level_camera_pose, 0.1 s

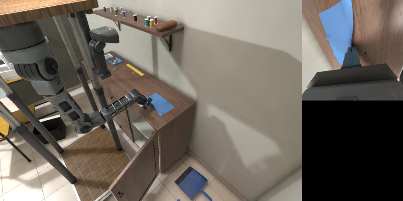R -39 830 855, 45 81 37, -62 59 -52, 2. Camera 1650, -4 67 74, 100 5 0
R490708464545581537438559448002

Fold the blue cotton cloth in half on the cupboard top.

R490707464545581537438559448030
